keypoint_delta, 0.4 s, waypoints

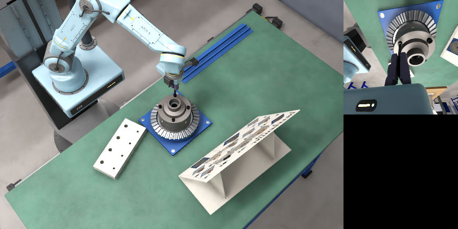R -35 1265 840, 1 100 -1, 73 -1 -69, 5. Base. Camera 1453, -3 87 49, 100 4 0

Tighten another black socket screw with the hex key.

R500502498511500503485500499 B500500500
